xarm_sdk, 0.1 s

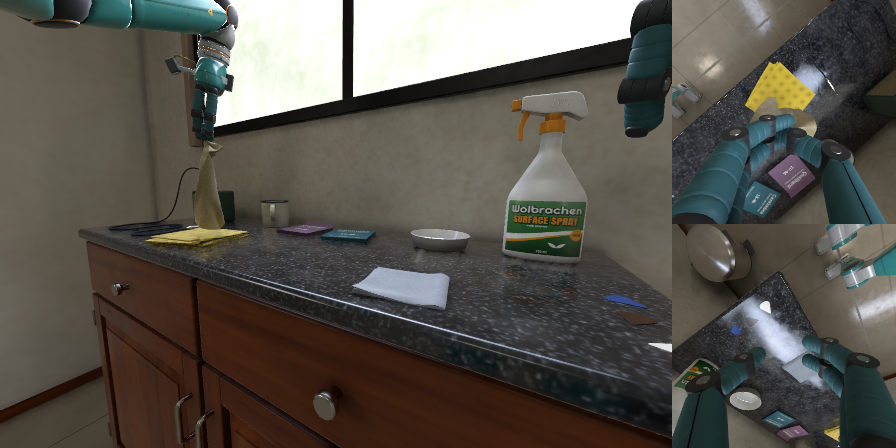R 427 -39 987, 9 12 -99, -87 50 -2, 40, tips 0 -29 145, 12 28 147, -12 28 147. L 509 615 1056, -6 24 -97, 68 72 14, 0, tips 0 -2 141, 12 3 142, -12 2 143. Head 33 8. Camera 170 51 941, 83 54 -14, 55 -84 0
right.set_servo_cartesian([426.9, -39.3, 987.4, -178.9, 8.9, -119.7])
right.set_gripper_position(268)
right.move_thumb(0.0, -29.1, 145.2)
right.move_index(11.5, 27.9, 146.8)
right.move_middle(-11.5, 27.7, 146.5)
left.set_servo_cartesian([509.1, 615.2, 1055.6, 171.8, -11.7, 138.5])
left.set_gripper_position(0)
left.move_thumb(0.0, -2.2, 140.6)
left.move_index(11.5, 2.9, 142.3)
left.move_middle(-11.5, 1.8, 143.1)
head.move(33.1, 7.9)

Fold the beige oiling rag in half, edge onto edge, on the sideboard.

right.move_thumb(0.0, -29.1, 145.1)
right.move_index(11.5, 28.0, 146.8)
right.move_middle(-11.5, 27.8, 146.5)
left.set_servo_cartesian([503.5, 663.6, 1053.7, 171.2, -16.0, 131.2])
left.set_gripper_position(4)
left.move_thumb(0.0, -18.0, 129.7)
left.move_index(11.5, 14.3, 135.6)
left.move_middle(-11.5, 15.2, 135.4)
